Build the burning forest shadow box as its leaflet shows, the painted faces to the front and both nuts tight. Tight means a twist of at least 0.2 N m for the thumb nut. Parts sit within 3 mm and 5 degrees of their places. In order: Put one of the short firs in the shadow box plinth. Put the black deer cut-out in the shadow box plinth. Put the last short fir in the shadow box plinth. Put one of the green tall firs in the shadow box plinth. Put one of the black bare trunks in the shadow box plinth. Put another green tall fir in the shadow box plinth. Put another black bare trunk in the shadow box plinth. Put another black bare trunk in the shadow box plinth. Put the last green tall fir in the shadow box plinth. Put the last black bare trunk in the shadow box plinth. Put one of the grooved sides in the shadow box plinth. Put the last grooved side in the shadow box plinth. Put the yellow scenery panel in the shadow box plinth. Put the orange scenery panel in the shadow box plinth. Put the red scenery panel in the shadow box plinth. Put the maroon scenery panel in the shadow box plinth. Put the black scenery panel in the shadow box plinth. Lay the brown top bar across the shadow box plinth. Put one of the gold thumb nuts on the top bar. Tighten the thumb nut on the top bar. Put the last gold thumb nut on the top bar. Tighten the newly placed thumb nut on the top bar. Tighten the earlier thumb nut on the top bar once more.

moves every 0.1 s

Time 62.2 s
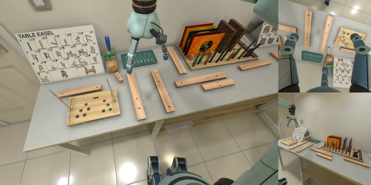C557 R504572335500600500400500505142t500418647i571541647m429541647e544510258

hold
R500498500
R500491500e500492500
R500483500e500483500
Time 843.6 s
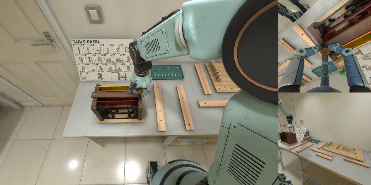C557 R503629334499600499456501590021t500482647i518509647m486510646e537515273

R499500500500511500500
R500500500500511500500
R500500500500511500500i488498495m506492496
R500500501500511500500
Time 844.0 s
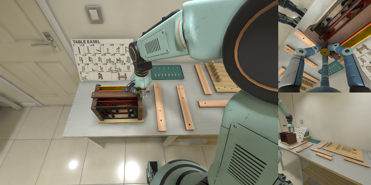C557 R503629334499600499470501595021t500482647i518507647m485511646e537515273

R500499500500511500500
R500499500500511500500i487501496m506490497
R500500500500496500500
Ri487502496m505489496
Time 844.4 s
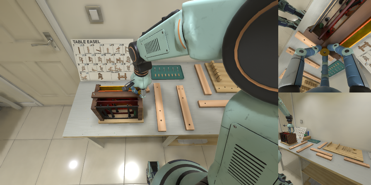C557 R502629334499600499475501597021t500482647i517507647m484510647e537515273

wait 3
Rt500504498i494500498m503495498
Rt500499500i500499500m501500500
Rt500498500i502501500m498501500
R500500500t500496500i503503500m496502500
Rt500496500i503503500m496502500
hold
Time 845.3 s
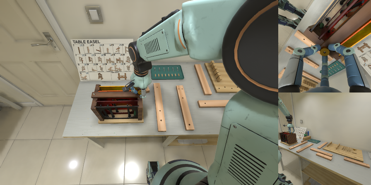C557 R502629333499600499474501597028t500478647i520509647m481512647e537515273

Ri501501500m499500500
hold
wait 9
R500500500500493500500
R500500501500480500500
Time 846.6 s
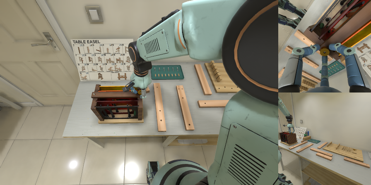C557 R502629333499600499473501596031t500477647i521510647m480512647e537515273

R501500501500472500500
R501500500500477500500i500501500
R500500500500489500500
hold
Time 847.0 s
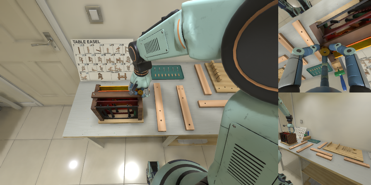C557 R502629334499600498443501582031t500477647i521511647m480512647e537515273

hold
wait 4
Rt500506500i495498500m505497500
hold
Rt500506500i495497500m505497500
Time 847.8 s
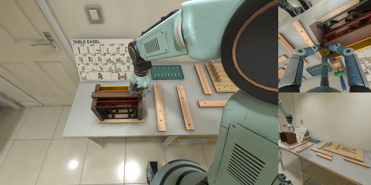C557 R502629334499600498443501582025t500480647i518510647m482511647e537515273

Rt500501499i494497499m501499499
Rt500507497i493496496m508495496
Rt500512494i487492492m514491492
Rt500510496i489494494m511493495
Rt500511495i488493494m512493494
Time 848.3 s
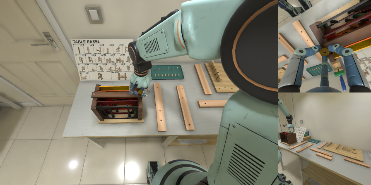C557 R502629334499600498443501582021t500482647i516509647m484509646e537515273

Rt500512495i487493493m512493494
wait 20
R500500501500502501500
R500500500500506500500
R500499500500510500500i486492493m513492493
R500500500500511500500t500513494i484491491m514490492
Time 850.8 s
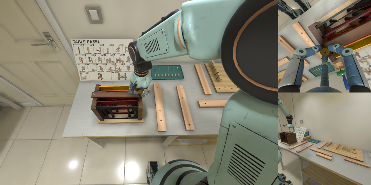C557 R503629334499600498450501586021t500482647i516509647m485510646e537515273

R500500500500511500500t500515493i482491490m516489491
R500500500500511500500t500516492i480491489m515488490
R500500500500511500500i480492489
R499499500500511500500i479493489m514487490
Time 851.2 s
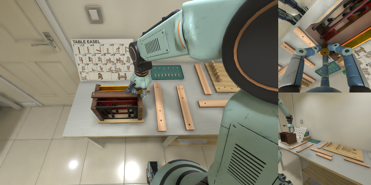C557 R503629334498600498462501593020t500482647i517507646m486511646e537515273

R500499501500511500500
R500499501500511500500t500515493i480495490m514485490
R500499500500511500500
R500499500500511500500i479497490m513483490
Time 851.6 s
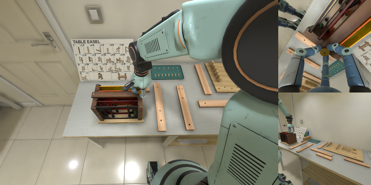C557 R503629334498600499480501598019t500483646i517505646m487512646e537515273

R500499500500511500500
R500499500500511500500i478499490m512481490
R501499500500511500500
R500499500500510500500i477501490m511480490
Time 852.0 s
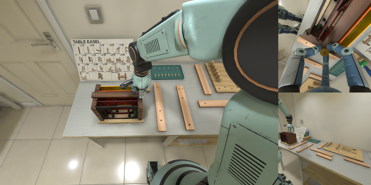C557 R502629333498600499494501600019t500483646i517505646m487513646e537515273

R500499500500507500500
R501499500500505500500
R501499500500504500500i477503490m511478490
R500499500500504500500
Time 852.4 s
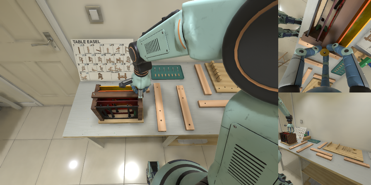C557 R502629333498600499503501600019t500483646i517505646m486512646e537515273

R500500500500504500500
R500500500500504500500t501514493i477503490m511478489
R500500500500505500500
R500500500500500500500
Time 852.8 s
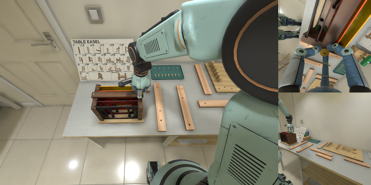C557 R502629333498600499508501600019t500483646i516505646m485512646e537515273

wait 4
Rt501511495i482500492m512483491
Rt500504498i493500497m504494497
Rt500499500i501501500m499500500
Rt500497500i502502500m497501500
Rt500496500i503503500m496501500
